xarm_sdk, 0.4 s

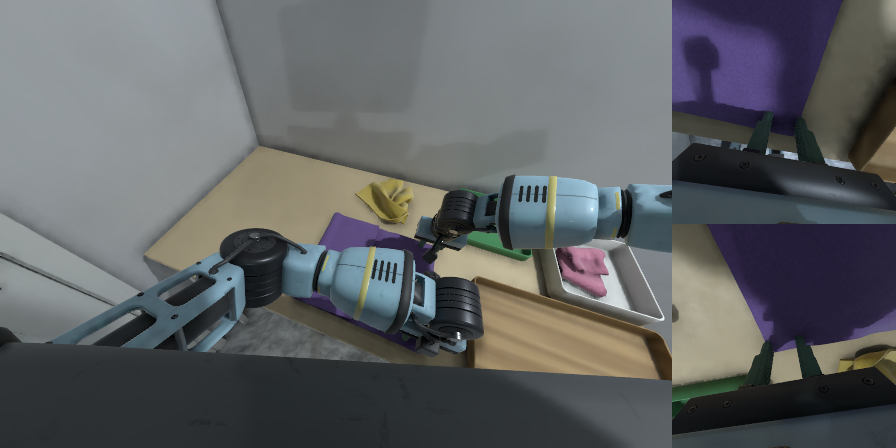R 537 -247 18, 24 -8 -97, 32 95 0, 32. L 289 -166 16, 0 0 -100, -32 -95 0, 32. Base. Head 3 52. Camera 171 4 563, 62 3 -78, 5 -100 0
right.set_servo_cartesian([537.4, -247.2, 17.6, 180.0, 15.0, 161.2])
right.set_gripper_position(245)
left.set_servo_cartesian([289.5, -166.3, 16.2, 180.0, 0.2, -18.7])
left.set_gripper_position(245)
base.move(0.0, 0.0, 0.0)
head.move(2.9, 51.6)

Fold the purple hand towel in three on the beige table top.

right.set_servo_cartesian([538.4, -246.1, 15.5, 180.0, 15.0, 161.2])
right.set_gripper_position(189)
left.set_servo_cartesian([290.9, -162.6, 14.0, 180.0, 0.2, -18.7])
left.set_gripper_position(184)
